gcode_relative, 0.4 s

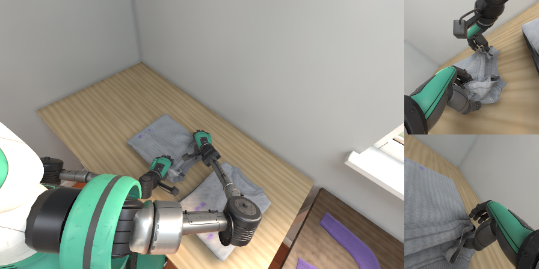R 526 -368 37, 36 10 -93, 89 27 38, 54, tips 15 9 124, 21 79 125, 4 79 125, -13 76 122, -28 78 110. L 356 -249 35, 28 -6 -96, -94 19 -29, 49, tips 15 -14 124, 21 -79 125, 4 -77 125, -13 -77 122, -28 -79 109. Base. Camera -64 -348 887, 61 -4 -79, 8 -99 11

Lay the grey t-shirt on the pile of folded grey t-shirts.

T1 G91 G1 X-9.7 Y-9.8 Z4.5 A-0.1 B1.7 C0.0 S48.5
T1 M100 (thumb) -0.2 7.3 1.2
T2 G91 G1 X-9.6 Y-9.7 Z4.4 A0.0 B0.9 C-2.2 S48.5
